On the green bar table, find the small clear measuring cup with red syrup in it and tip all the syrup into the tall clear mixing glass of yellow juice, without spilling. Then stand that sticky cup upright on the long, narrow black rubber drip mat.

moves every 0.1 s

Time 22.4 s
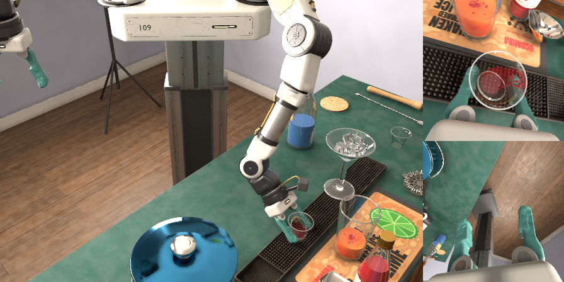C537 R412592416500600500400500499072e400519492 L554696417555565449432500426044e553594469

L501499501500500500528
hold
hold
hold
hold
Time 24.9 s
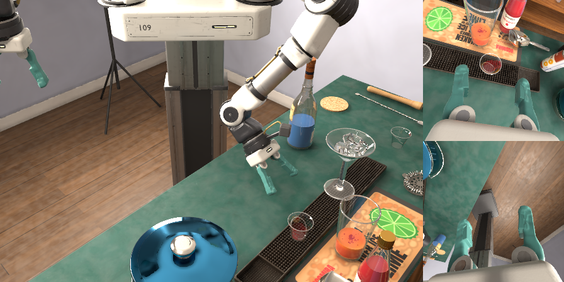C537 R412592416500600500400500499072e400519492 L542666428555565449432500427072e562571466

hold
hold
hold
hold
hold
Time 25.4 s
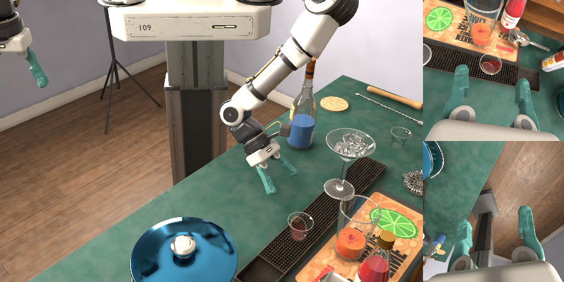C537 R412592416500600500400500499072e400519492 L542666428555565449432500427072e562571466

hold
hold
hold
hold
hold
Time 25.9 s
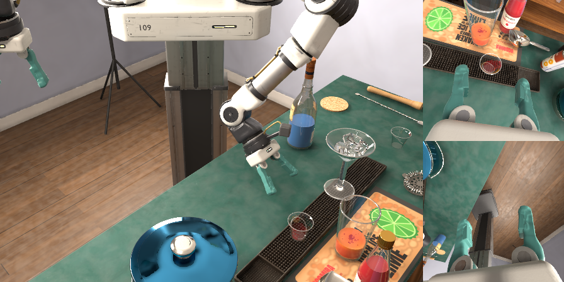C537 R412592416500600500400500499072e400519492 L542666428555565449432500427072e562571466

hold
hold
hold
hold
hold
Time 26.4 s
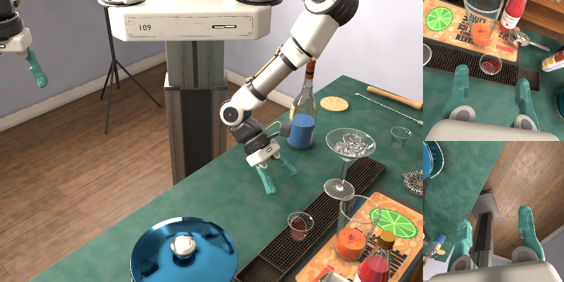C537 R412592416500600500400500499072e400519492 L542666428555565449432500427072e562571466

done
